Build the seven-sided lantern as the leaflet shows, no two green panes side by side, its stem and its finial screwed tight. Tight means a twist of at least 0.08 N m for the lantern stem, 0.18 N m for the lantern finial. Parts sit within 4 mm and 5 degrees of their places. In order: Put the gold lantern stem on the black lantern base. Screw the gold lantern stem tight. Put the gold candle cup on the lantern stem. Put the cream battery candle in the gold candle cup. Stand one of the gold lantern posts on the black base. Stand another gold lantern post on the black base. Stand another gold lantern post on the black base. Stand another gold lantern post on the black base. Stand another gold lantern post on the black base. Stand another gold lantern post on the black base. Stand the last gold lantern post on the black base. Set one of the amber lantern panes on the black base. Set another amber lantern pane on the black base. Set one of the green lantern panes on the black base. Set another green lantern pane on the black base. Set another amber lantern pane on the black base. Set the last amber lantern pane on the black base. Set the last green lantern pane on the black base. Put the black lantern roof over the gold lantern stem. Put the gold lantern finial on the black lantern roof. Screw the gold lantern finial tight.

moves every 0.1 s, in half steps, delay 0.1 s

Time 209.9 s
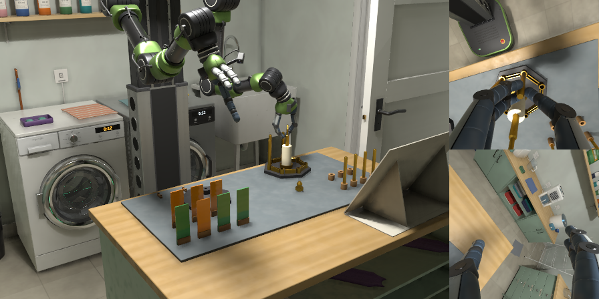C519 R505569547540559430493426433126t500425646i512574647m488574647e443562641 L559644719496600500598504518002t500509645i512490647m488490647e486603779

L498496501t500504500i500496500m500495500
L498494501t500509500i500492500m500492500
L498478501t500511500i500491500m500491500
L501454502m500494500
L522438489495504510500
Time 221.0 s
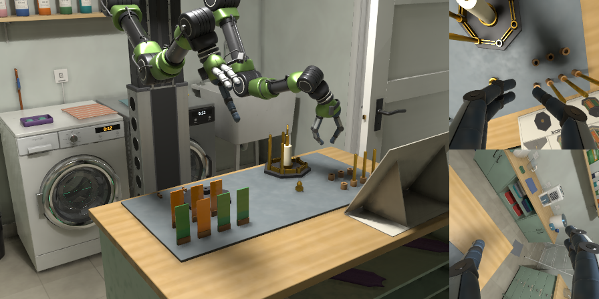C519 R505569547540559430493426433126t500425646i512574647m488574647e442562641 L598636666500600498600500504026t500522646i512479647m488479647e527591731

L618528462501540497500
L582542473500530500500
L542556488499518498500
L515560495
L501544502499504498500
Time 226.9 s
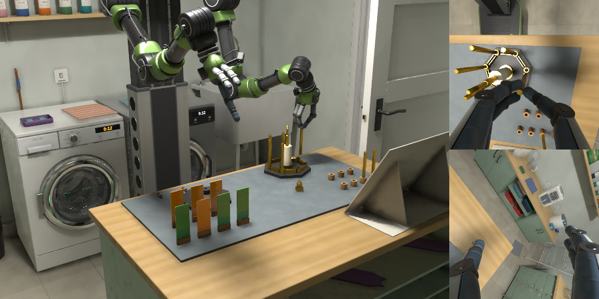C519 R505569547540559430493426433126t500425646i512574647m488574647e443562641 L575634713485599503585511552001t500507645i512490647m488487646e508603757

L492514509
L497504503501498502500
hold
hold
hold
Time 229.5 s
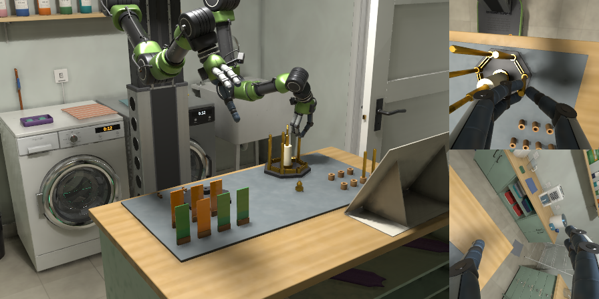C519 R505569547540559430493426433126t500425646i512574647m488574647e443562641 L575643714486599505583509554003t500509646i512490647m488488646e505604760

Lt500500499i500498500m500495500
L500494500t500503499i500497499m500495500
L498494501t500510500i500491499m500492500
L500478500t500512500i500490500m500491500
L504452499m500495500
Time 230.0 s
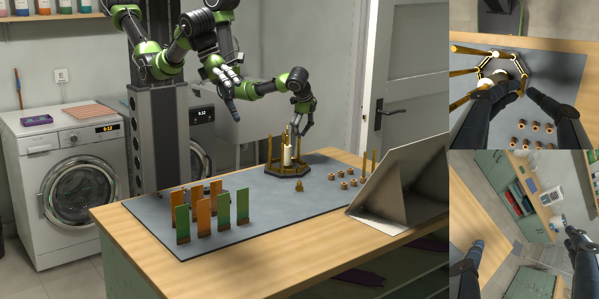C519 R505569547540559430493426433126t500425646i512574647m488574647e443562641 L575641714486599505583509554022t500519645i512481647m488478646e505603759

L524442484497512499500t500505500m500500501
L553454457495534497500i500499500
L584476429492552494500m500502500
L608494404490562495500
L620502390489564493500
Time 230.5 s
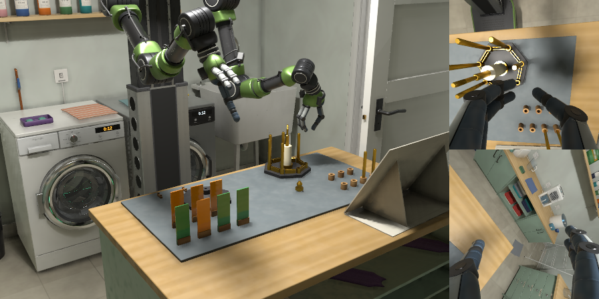C519 R505569547540559430493426433126t500425646i512574647m488574647e443562641 L586634704489599504594509533026t500522645i512479647m488479647e514601752

L624506384489562491500
L624510382490562489500
L622510385490560489500
L621510385490558489500
L617510387492556490500
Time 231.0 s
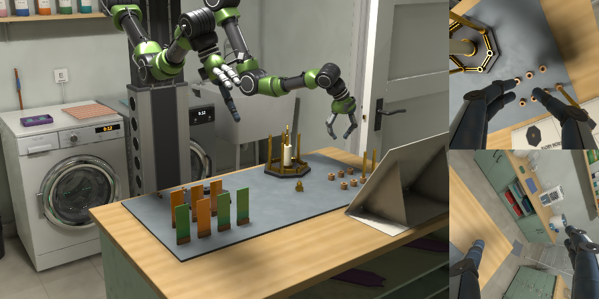C519 R505569547540559430493426433126t500425646i512574647m488574647e442562641 L612636681495600502599505490026t500522645i512479647m488479647e532592737

L602518400493550492500
L576532423496542493500
L548546453496530495500
L522558478
L509552495
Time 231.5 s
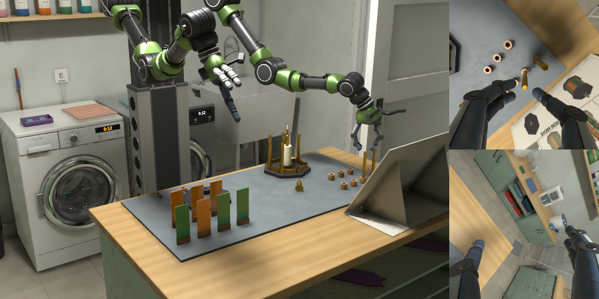C519 R505569547540559430493426433126t500425646i512574647m488574647e442562641 L628645666499600501593501463026t500522645i512479647m488479647e545580727

hold
hold
L496502501
L496500501
hold
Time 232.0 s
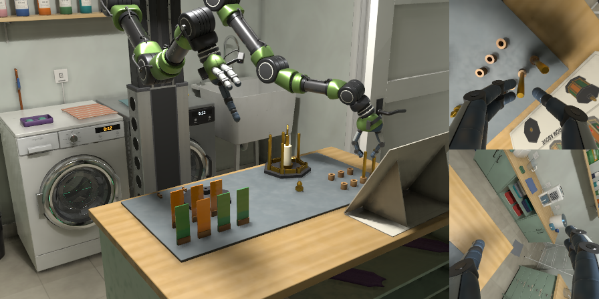C519 R505569547540559430493426433126t500425646i512574647m488574647e442562641 L628648666500600500593500463026t500522645i512479647m488479647e545579727

Lt500496502i500504501m500503501
hold
Lm500503501
Lt500494500i500505500m500504500
Lt500493499i500505499m500505500
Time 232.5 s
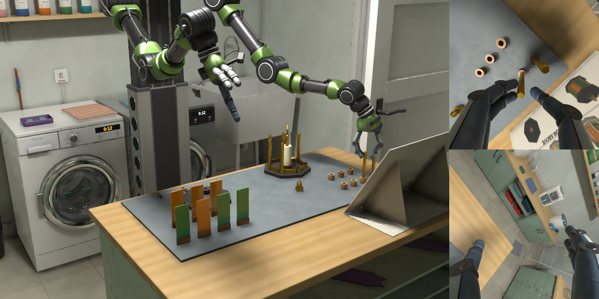C519 R505569547540559430493426433126t500425646i512574647m488574647e442562641 L628648666500600500593500463017t500517647i512483648m488483648e545579727

Lt500493498i500506499m500505499
Lt500495499i500505499m500506499
hold
hold
Lt500498500
Lt500497500i500502500m500502500
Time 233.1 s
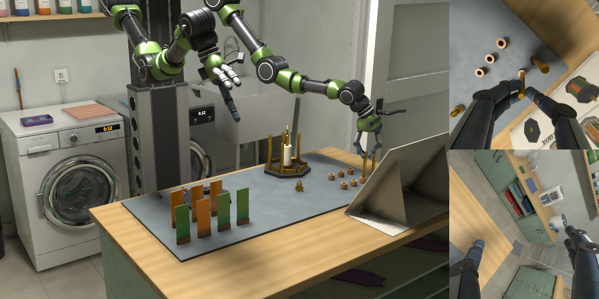C519 R505569547540559430493426433126t500425646i512574647m488574647e442562641 L628648666500600500593500463003t500509646i512489647m488490647e545579727

Lt500496499i500503499m500503499
Li500504499m500504499
Lt500497498i500505499
Lm500505499
L499494503i500504498m500504498
L499490503t500497498
L499482503
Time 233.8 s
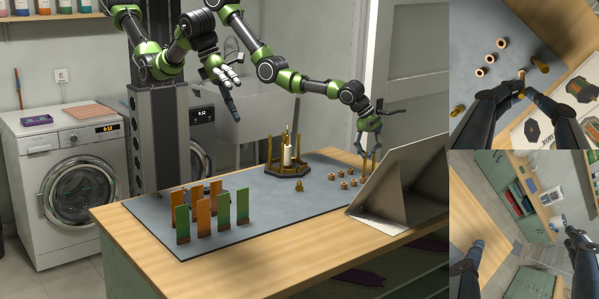C519 R505569547540559430493426433126t500425646i512574647m488574647e442562641 L628648666500600500593500463001t500509645i512492646m488491646e545579727

L496472501
L497464503
L497458503
L497464503
hold
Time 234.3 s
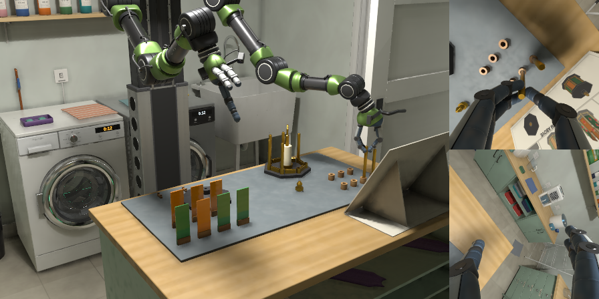C519 R505569547540559430493426433126t500425646i512574647m488574647e442562641 L628641666500600500593500463001t500509645i512492646m488491646e545580728

hold
hold
L498496501
hold
L492494502500498500500
L468488510500490500500
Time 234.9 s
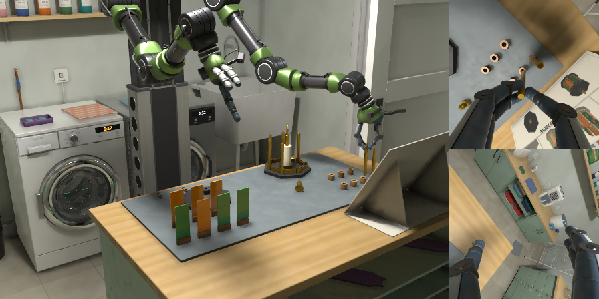C519 R505569547540559430493426433126t500425646i512574647m488574647e442562641 L628640666500600500593500463001t500509645i512492646m488491646e545580728

L435480521500482500500
L395478534499470503500
L365478544499460503500
L346482550499454504500
L341484554501452504500
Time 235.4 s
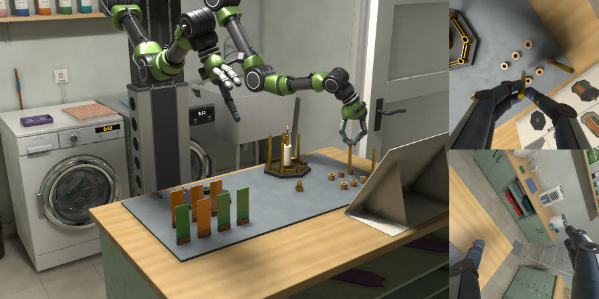C519 R505569547540559430493426433126t500425646i512574647m488574647e442562641 L608637672499600499599501483001t500509645i512492646m488491646e529592736

L341486556501452504500
L345486554501450504500
L353490552501450504500
L368494547503454503500
L402508536503462501500
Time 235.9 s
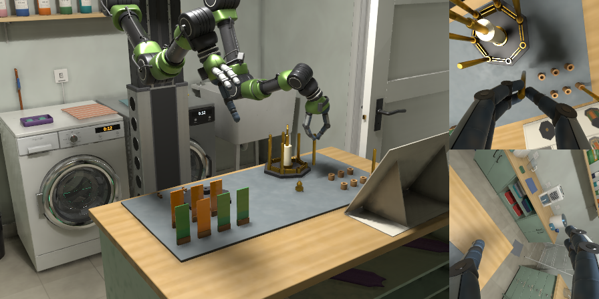C519 R505569547540559430493426433126t500425646i512574647m488574647e442562641 L575635682498600498598502519001t500509645i512492646m488491646e511601747

L438520524503474501500
L468520512
hold
hold
hold
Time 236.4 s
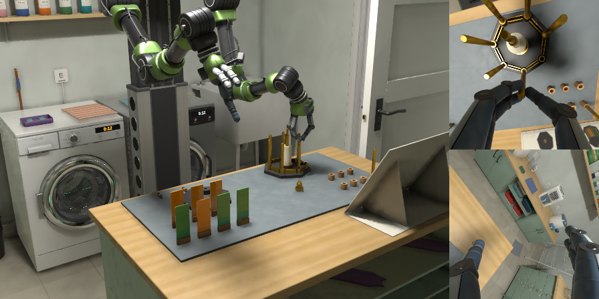C519 R505569547540559430493426433126t500425646i512574647m488574647e443562641 L570637684498600499596502528001t500509645i512492646m488491646e508602751

hold
hold
L499504504
L499508504499500503500
hold
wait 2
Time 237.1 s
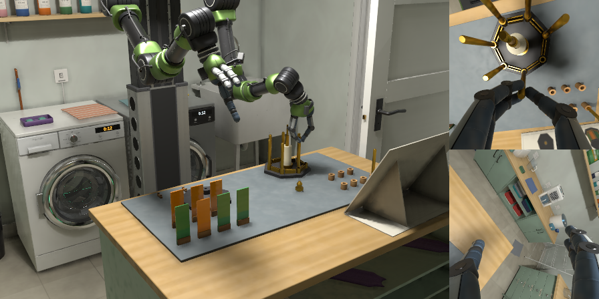C519 R505569547540559430493426433126t500425646i512574647m488574647e442562641 L570639685497600499596504528001t500509645i512492646m488491646e508602751

hold
L501504502
L501510502
L501518504
L499522504
L499526504
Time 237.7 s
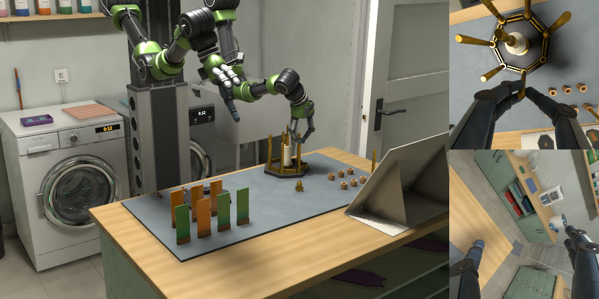C519 R505569547540559430493426433126t500425646i512574647m488574647e443562641 L570641685497600499596504528001t500509645i512492646m488491646e507602751

L499526503
L499520503
hold
hold
hold
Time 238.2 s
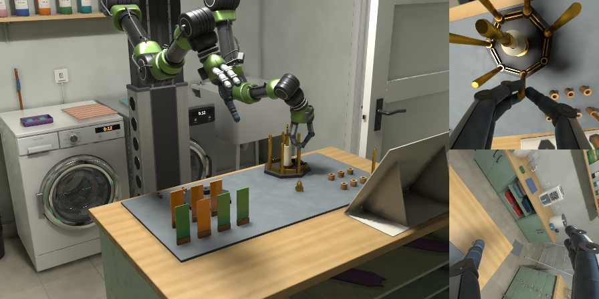C519 R505569547540559430493426433126t500425646i512574647m488574647e443562641 L570645685497600498596504528000t500509645i512492646m488492646e507602752

Lt500500501i500499500m500499500
L498500501t500501500i500500501m500501500
Lt500501500i500499500m500499500
L499498503t500502499i500497500m500497500
L499496503t500504500i500496500m500496500
L499488503t500508500i500491500m500491500
L501464502t500509500i500488500m500488500
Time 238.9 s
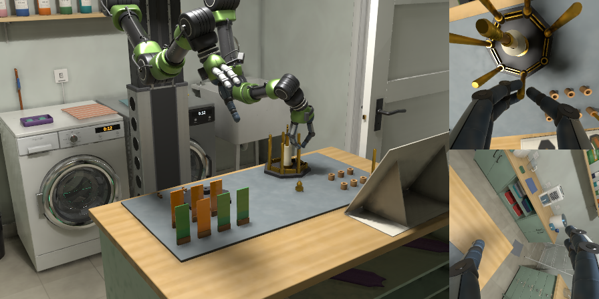C519 R505569547540559430493426433126t500425646i512574647m488574647e443562641 L570644685497600499596504528014t500516645i512485646m488485646e507602752

L506440500500502500500t500507500i500492500m500492500
L541432491500514500500m500496501
L582442480500528500500
L622468473499538498500
L648490469499542496500
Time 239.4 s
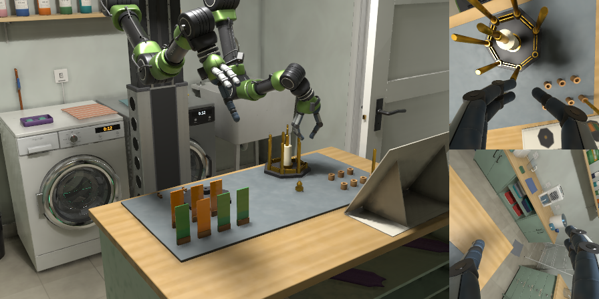C519 R505569547540559430493426433126t500425646i512574647m488574647e443562641 L580634682496600499599504516025t500521645i512479646m488479647e513600746

L660504469499542496500
L667510469498542494500
L666512474498542494500
L663512479498542494500
L662512481498542494500
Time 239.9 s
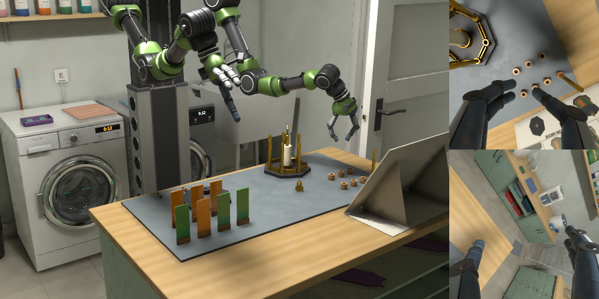C519 R505569547540559430493426433126t500425646i512574647m488574647e442562641 L614636676498600500599502486025t500521645i512479646m488479647e533591736

L656516481498540494500
L626526487499534496500
L587540491499526496500
L545552496499516498500
L516556497
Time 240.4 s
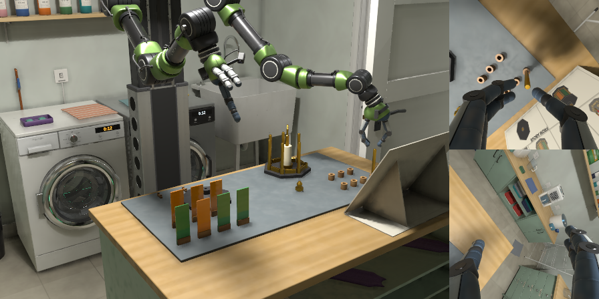C519 R505569547540559430493426433126t500425646i512574647m488574647e442562641 L639644673499600501593501464025t500521645i512479646m488479647e551576729

L500542500499504498500
L496524501
hold
hold
L496498501
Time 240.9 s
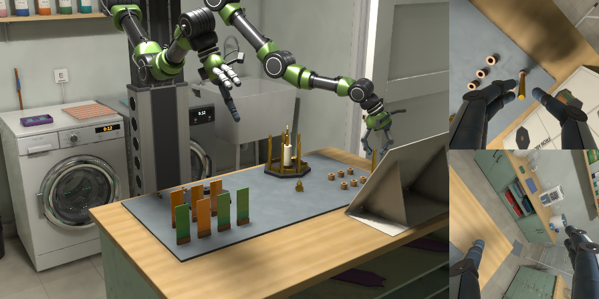C519 R505569547540559430493426433126t500425646i512574647m488574647e442562641 L639648673500600500593500463025t500521645i512479646m488479647e553575729

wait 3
L496496501
hold
hold
Lt500496502i500503501m500503501
hold
Li500503501m500503501
Lt500494500i500504501m500505500
